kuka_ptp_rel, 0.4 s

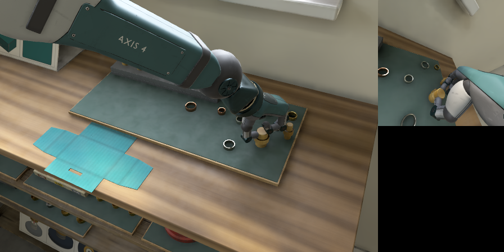R joints 29 42 88 13 0, 646 -311 38, 0 0 -100, 87 -49 0, 10, tips 17 27 107, 18 63 108, 6 43 75. Torso joints 480. Camera 170 -525 584, 53 46 -71, 62 -79 -5

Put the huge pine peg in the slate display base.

PTP_REL {A1 -0.07, A2 -0.44, A3 -0.03, A4 0.47, A5 0.05}
GRIP(5.9)
SET_thumb({thumb_x 0.8, thumb_y 2.9, thumb_z -1.1})
SET_index({index_x 0.4, index_y -0.2, index_z -1.5})
SET_middle({middle_x 0.1, middle_y 0.0, middle_z -4.2})
